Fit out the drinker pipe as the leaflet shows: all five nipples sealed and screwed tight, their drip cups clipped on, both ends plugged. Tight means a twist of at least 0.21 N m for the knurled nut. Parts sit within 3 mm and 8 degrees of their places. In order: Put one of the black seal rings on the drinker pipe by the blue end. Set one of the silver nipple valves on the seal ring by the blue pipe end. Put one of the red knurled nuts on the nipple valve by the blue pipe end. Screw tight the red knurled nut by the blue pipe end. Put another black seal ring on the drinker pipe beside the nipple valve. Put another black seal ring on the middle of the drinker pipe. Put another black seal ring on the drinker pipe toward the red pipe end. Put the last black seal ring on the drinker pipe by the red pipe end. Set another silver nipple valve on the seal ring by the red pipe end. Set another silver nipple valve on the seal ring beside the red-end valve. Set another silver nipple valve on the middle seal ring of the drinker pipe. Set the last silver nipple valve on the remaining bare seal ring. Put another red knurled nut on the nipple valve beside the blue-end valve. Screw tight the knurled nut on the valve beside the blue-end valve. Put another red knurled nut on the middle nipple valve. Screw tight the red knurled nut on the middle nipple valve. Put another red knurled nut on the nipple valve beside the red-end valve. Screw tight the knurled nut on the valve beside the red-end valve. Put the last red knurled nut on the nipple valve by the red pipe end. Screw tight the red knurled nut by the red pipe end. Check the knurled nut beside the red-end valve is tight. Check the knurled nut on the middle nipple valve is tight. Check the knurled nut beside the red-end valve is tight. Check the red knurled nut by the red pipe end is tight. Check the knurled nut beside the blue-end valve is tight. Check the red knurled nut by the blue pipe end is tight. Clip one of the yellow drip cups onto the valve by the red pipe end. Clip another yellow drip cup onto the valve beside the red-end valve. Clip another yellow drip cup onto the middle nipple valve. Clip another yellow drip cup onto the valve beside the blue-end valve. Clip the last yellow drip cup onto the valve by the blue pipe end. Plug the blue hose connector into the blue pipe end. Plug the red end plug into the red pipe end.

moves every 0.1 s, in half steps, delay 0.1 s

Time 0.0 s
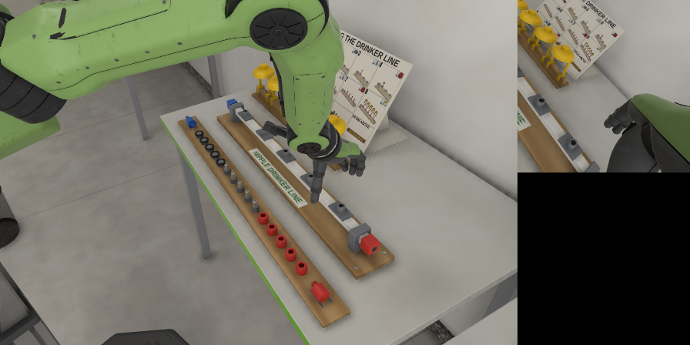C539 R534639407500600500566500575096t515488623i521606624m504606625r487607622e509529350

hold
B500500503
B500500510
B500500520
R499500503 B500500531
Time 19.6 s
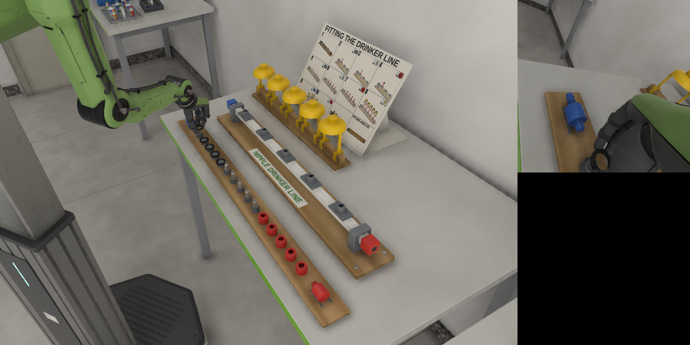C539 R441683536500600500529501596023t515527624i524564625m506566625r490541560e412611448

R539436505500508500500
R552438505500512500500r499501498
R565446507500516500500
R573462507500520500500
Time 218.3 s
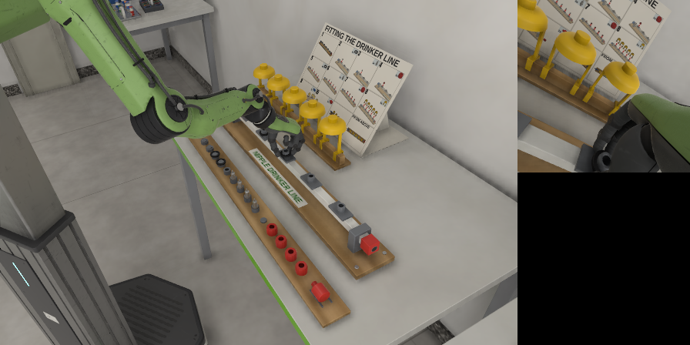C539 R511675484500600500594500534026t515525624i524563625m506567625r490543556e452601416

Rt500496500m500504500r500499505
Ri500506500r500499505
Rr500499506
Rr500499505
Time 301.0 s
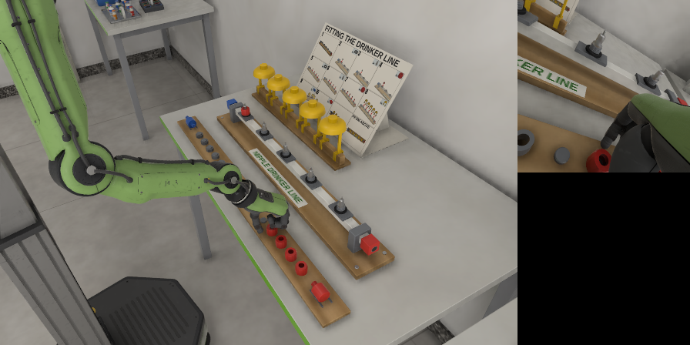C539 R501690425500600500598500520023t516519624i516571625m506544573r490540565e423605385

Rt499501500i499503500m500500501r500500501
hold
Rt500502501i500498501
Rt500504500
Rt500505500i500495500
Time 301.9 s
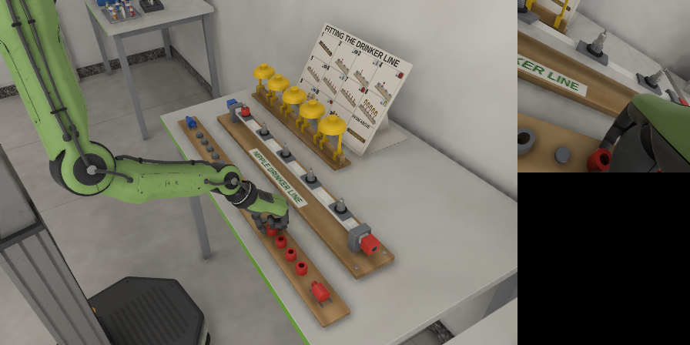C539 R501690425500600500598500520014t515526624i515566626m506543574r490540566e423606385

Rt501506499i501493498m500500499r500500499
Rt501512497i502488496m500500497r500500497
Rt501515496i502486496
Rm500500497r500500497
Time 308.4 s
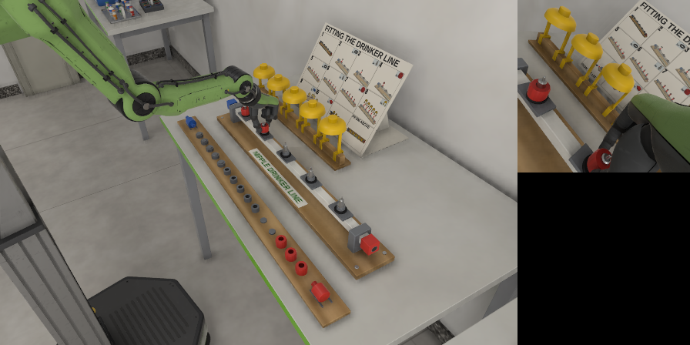C539 R497671512500600500567500574011t515528624i515564626m507545562r490543556e431604444

R499502498501504504500
R499502498504510505500
R499504498506514506500
R499504498509518508500
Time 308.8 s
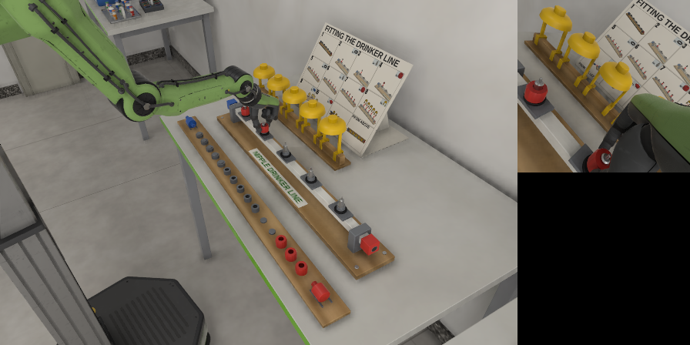C539 R497671512498600502570500572011t515528624i515564626m507545562r490543556e431604443

R501502496509520510500
R501502496509522510500
R501504496511522509500
R499504496511522509500
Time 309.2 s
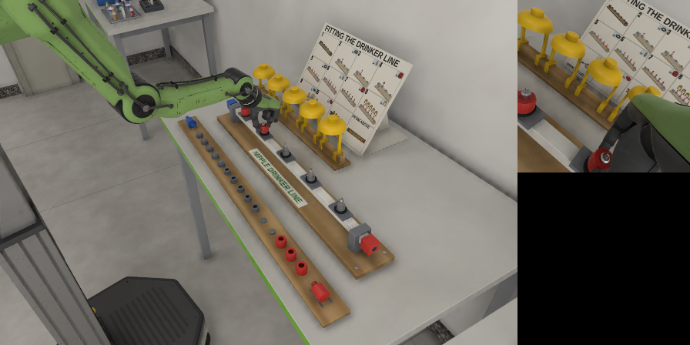C539 R497671512492599510579500561011t514528624i515564626m507545562r490543556e431604442

R499504496513522509500
R501504496513522509500
R499504496513522509500
R499504496513522509500
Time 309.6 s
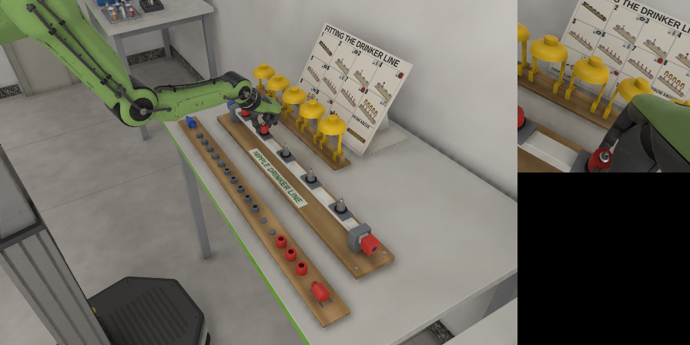C539 R497671511489597520587500548011t514528624i515564626m507545562r490543556e430605441

R499504496515522508500
R499504496514520506500
R499504496516520505500
R499504496516520505500t504514496
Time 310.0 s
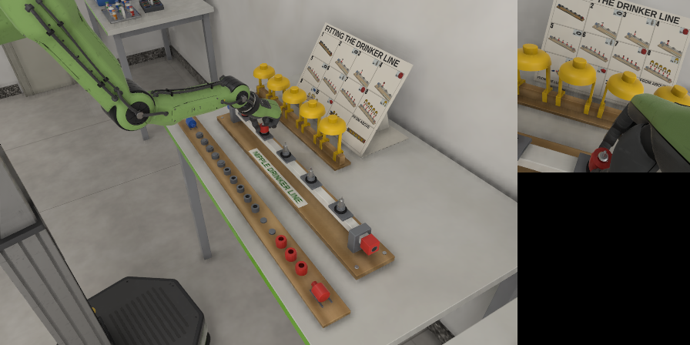C539 R497671511488594532594500535011t514528624i515564626m507545562r490543556e429606439

R499504496516520505500
R499504496514518506500
R497504497514514504500
R497502499511510503500
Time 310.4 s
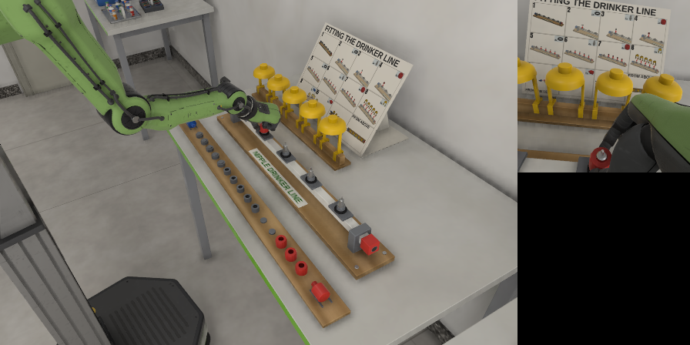C539 R497672511489589544597500523011t516528624i515564626m507545562r490543556e427607436

R497502499
R498502501503502501500
hold
hold
Rt502507498i501492498
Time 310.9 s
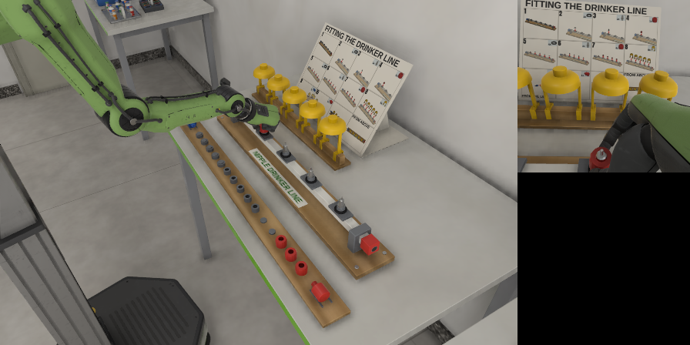C539 R497672511491587547598500519012t516528624i515565626m507545562r490543556e426608435

Rt500499500i500499500
Rt500499500i500501500
Rt500497500i500502500
Rt500496500i500503500
R500500500t500496500i500505499m500499503r500499502
Rt500498500m500498507r500499505
Rm500499509r500499505
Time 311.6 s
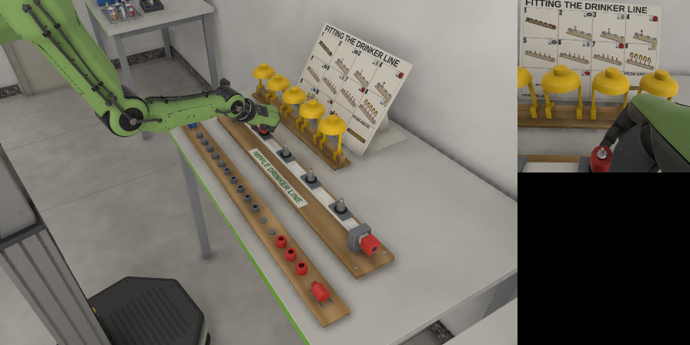C539 R496672511490588547598500519018t515524624i515569626m507544563r490543556e426608435

R503498501496496499500i500500501r500499505
R501498502489488497500i500499500m500501505r500499505
R501498504482480495500i500499500m500500502r500499504
R500498506479476494500m500500502r500499503
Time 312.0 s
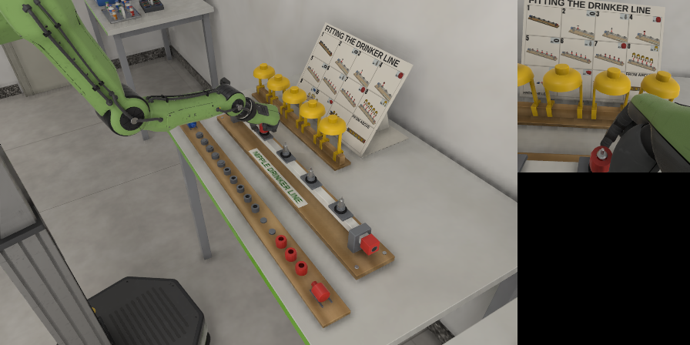C539 R496672511489589544597500523019t515523624i515571626m507543572r490541563e426608436

R502496506479474492500
R499498504479472492500
R501496504479472492500
R499498504481472491500
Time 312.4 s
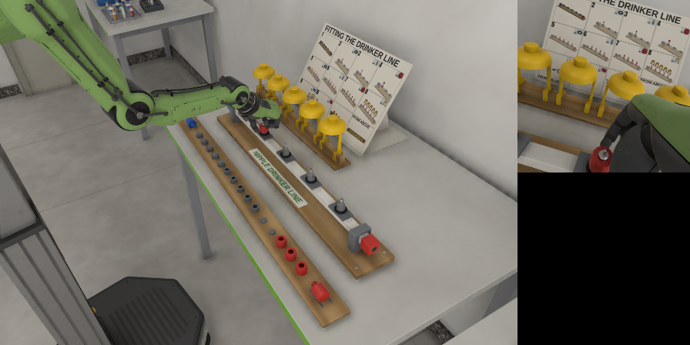C539 R496672511488595528592500540019t515523624i515571625m507543574r490540566e429606439

R499498504482472489500
R497500505484472488500
R497500503484472488500
R497500503484472488500
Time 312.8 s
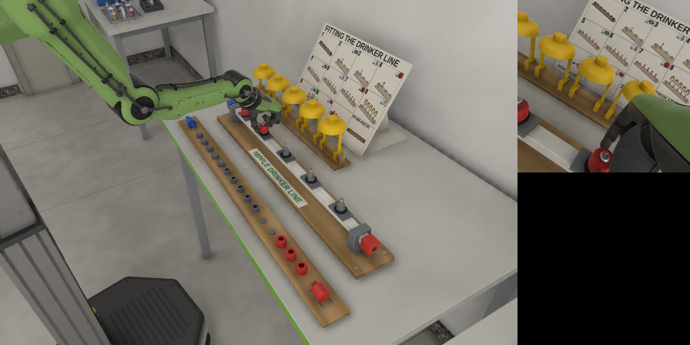C539 R496672511491599513582500557019t515523624i515571625m507543574r490540566e431605442

R499498503485470486500
R499500503485470486500
R497500503487472485500
R497500503487472485500
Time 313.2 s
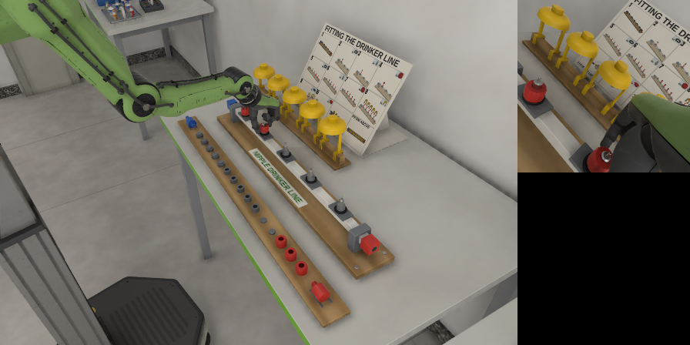C539 R497672511499600501568500573019t515523624i515571625m507543574r490540566e431604443

R494500502489472485500
R496500501489472485500
R496500501490472482500
R496500501490472480500
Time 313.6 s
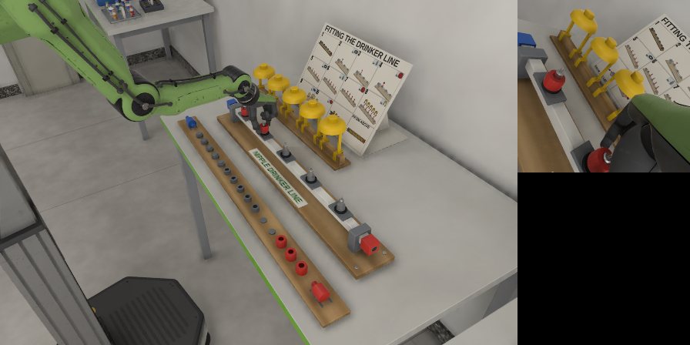C539 R496672511510599493552500585019t515523624i515571625m507543574r490540566e430604444

R494502500490472480500
R496500499492474480500
R496502499494474479500
R496502499493476477500
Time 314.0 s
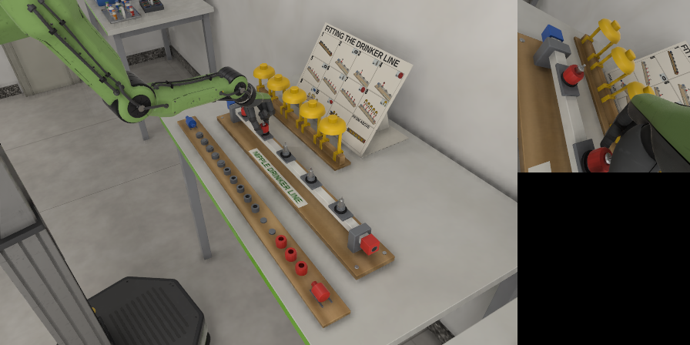C539 R496672511526596490534500594019t515523624i515571625m507543574r490540566e428605444

R496502501495476476500
R496500501495480478500
R496500499497486484500
hold
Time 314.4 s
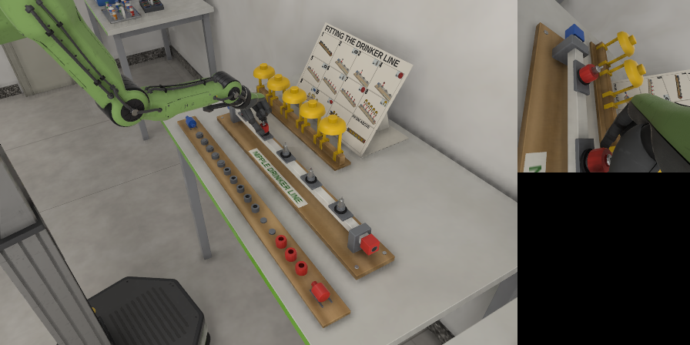C539 R496672511543590492518500598019t515523624i515571625m507543574r490540566e424606442

hold
hold
Rt500503500i500496500
Rt500504500i500495500
Ri500495500
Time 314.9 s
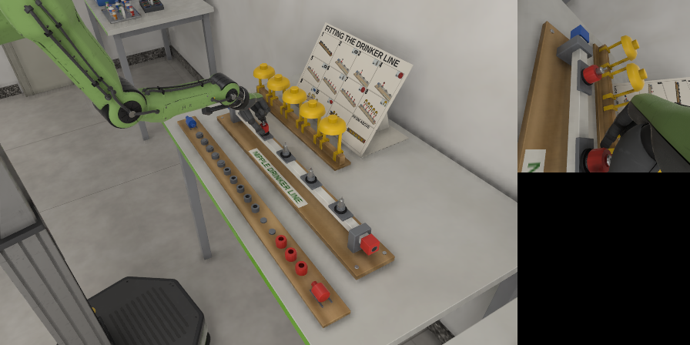C539 R496671511546589493516500599018t515524624i515570625m507543574r490540566e423606442

Rt500503500i500495500
Rt500499500i500498499
R500500500500506508500t500505499i501493498m500500499r500500499
R503500501503512516500t501511498i502488497m500500497r500500497
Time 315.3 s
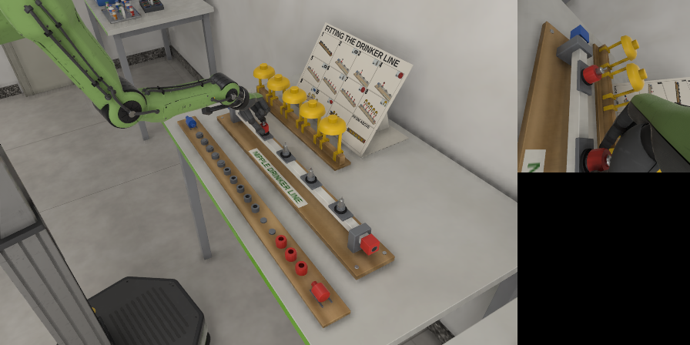C539 R496671511545589492516500599014t515526624i515567625m507543574r490540566e423606442

R504500501504518520500t501513497i502486496
R504498501505522522500t501510498i501489497m500500497r500500497
R504500501507524523500t501507498i501493498m500500497r500500497
R504500501506524521500t501508498i501491498m500500497
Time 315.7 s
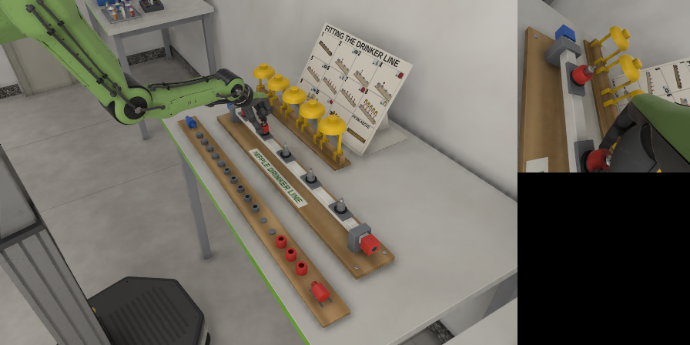C539 R496671512531595490529500596012t515527624i515565625m507543570r490540562e426605443

R504500499508524520500t501507498i500493498m500500497r500500497
R504500499508526519500t502506499i500495499m500500497
R506500498510526518500m500500497r500501498
R506500498510526518500t502505499i501494499m500501498
